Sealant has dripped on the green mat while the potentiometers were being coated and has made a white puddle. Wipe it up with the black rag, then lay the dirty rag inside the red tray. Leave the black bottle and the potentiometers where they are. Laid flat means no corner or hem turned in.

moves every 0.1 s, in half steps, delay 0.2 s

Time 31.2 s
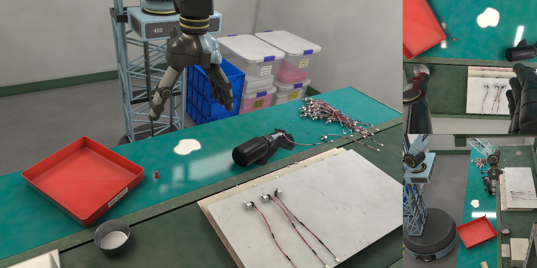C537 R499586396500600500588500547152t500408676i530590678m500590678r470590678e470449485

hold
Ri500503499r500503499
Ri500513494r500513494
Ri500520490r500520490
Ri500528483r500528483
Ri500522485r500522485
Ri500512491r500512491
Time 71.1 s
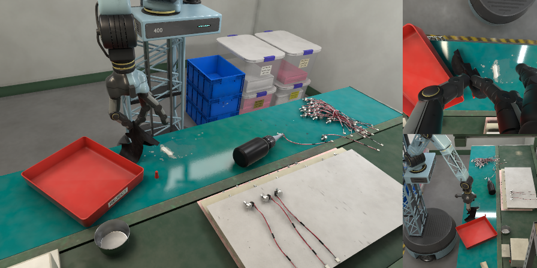C537 R456626429502600501588497547000t500489676i530594676m500510678r470594676e441455480

R531540515
R530540517
R530540517
R531540515
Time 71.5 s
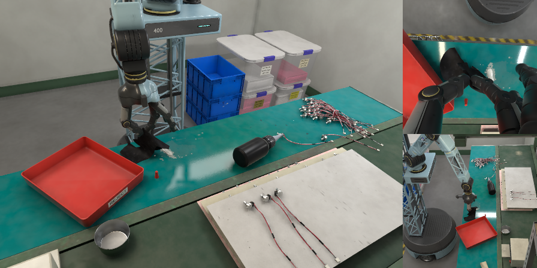C537 R462636432502600501588497547000t500489676i530594676m500510678r470594676e447460474

R532540516
R532538516
R530534517
R526524514
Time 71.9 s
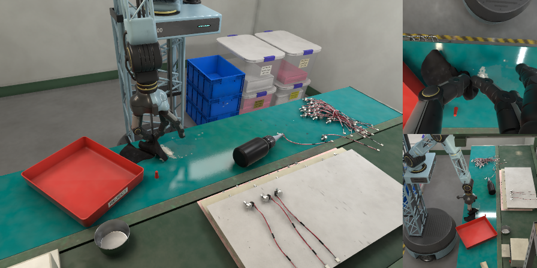C537 R469644436502600501588497547000t500489676i530594676m500510678r470594676e454465468

R521514512
R515508509
R512506508
R511504506
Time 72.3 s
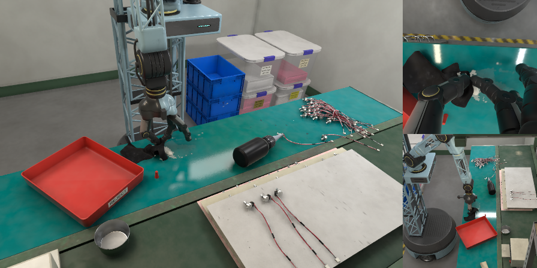C537 R474648439502600501588498547000t500489676i530594676m500510678r470594676e460467465

R511502506
R511502506
R511502506
R511500506
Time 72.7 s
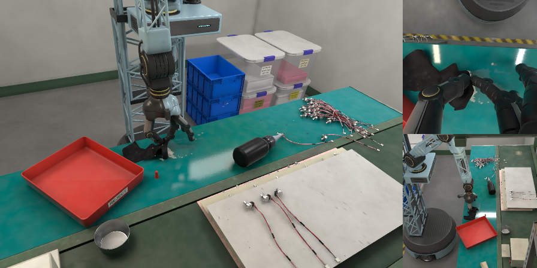C537 R476649440502600501588498547000t500489676i530594676m500510678r470594676e463468465

R511500506
R511500506
R512500508
R512500508
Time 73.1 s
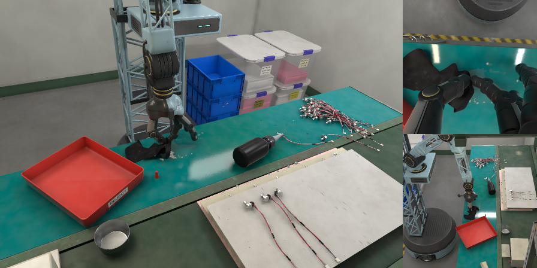C537 R479649441502600501588498547000t500489676i530594676m500510678r470594676e465468465

R511500506
R511500506
R512500508
R512500508
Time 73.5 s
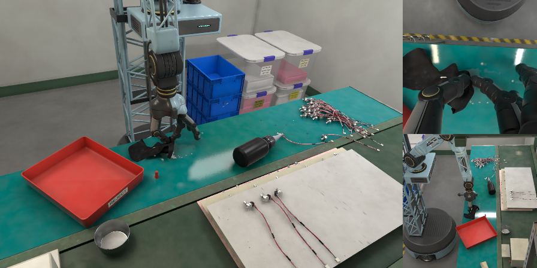C537 R481649442502600501588498547000t500489676i530594676m500510678r470594676e468468465

R511500506
R511500506
R513500505
R513498505
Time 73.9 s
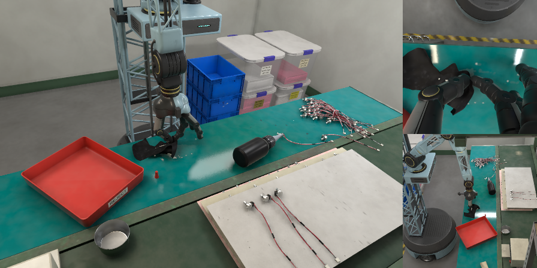C537 R484649444502600501588498547000t500489676i530594676m500510678r470594676e471467466

R511500506
R512500508
R512500508
R511500506
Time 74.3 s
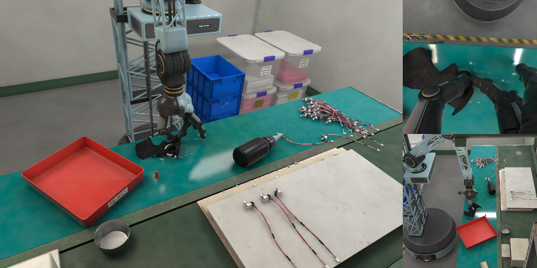C537 R487649445502600501588498547000t500489676i530594676m500510678r470594676e473467466

R511500506
R512500508
R512498508
R512498508
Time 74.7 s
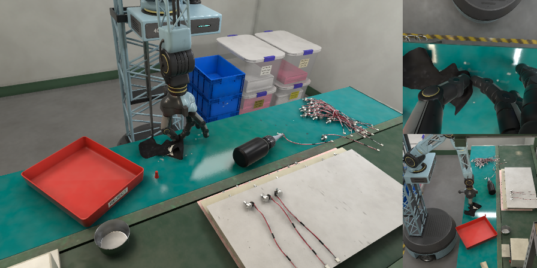C537 R489649447502600501588498547000t500489676i530594676m500510678r470594676e476467467

R512500508
R515500509
R518498510
R520498511
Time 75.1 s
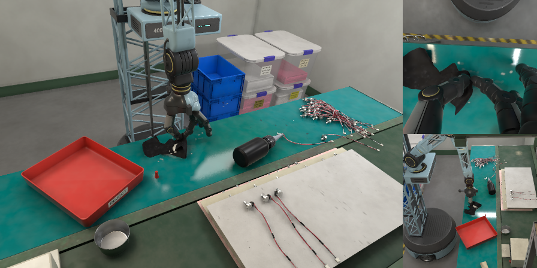C537 R492649448502600501588498547000t500489676i530594676m500510678r470594676e479467467

R520498511
R519498509
R520496511
R520494511
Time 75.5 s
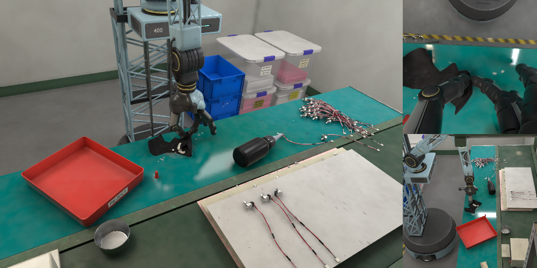C537 R497649450502600501588498547000t500489676i530594676m500510678r470594676e483466469

R518492510
R518486510
R515478509
R511466506
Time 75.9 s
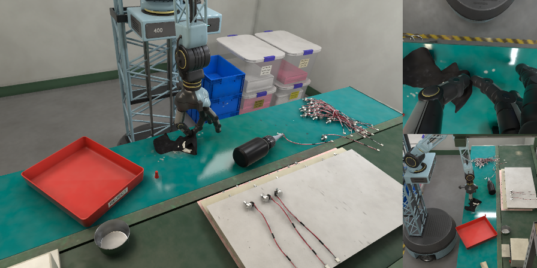C537 R501647453502600501588498547000t500489676i530594676m500510678r470594676e486464471

R509460505
R505456502e494466536
R503456501e490466535
R500452500e481464535
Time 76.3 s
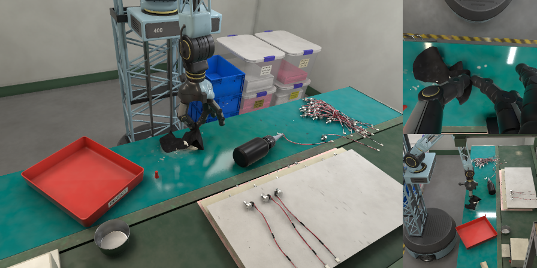C537 R503639454502600500588498547000t500489676i530594676m500510678r470594676e485457478

R497448499e474464536
R495444498e468462541
R492442497e467462543
R489440496e468464545
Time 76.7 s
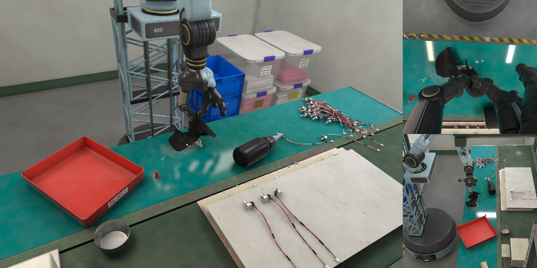C537 R502626453502600500588498547000t500489676i530594676m500510678r470594676e480449486

R491440495e468466545
R491444495e473470543
R493454494e479476536
R497474497e488488521
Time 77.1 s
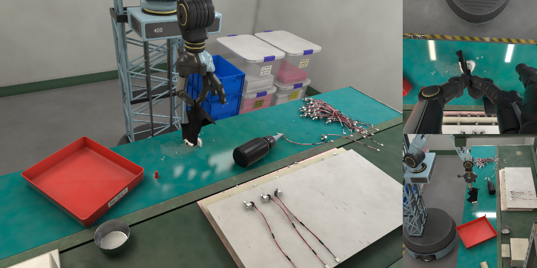C537 R500614453502600500588498547000t500489676i530594676m500510678r470594676e473441497

R499492498e496498506
hold
R500500500
hold
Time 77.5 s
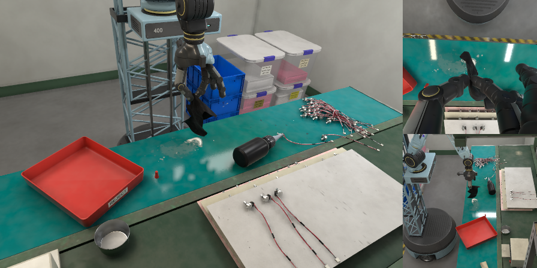C537 R500611452502600501588498547000t500489676i530594676m500510678r470594676e472440499

hold
hold
hold
hold
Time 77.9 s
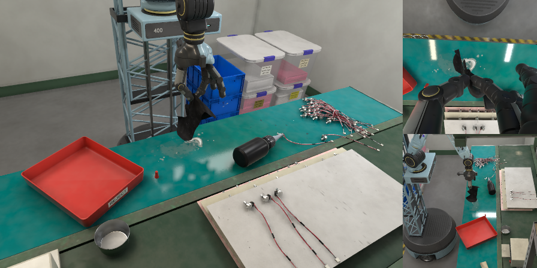C537 R500611452502600501588498547000t500489676i530594676m500510678r470594676e472440499

hold
hold
R521504512501500502500
R543508527
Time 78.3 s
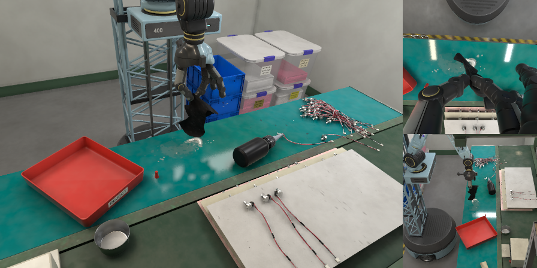C537 R500611452502600501588498547000t500489676i530594676m500510678r470594676e472440499

R555510534
R556510536
R558512535
R557514534
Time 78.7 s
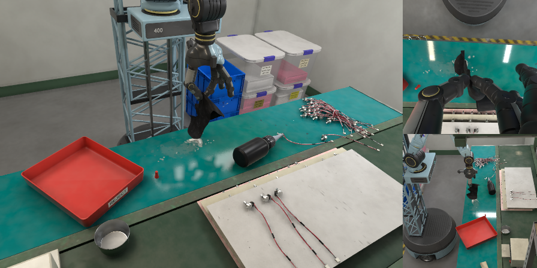C537 R510613459501600501589498547000t500489676i530594676m500510678r470594676e480440500

R545522528504500498500
R526530519505500498500
R501536502508500494500
R480538489510500493500
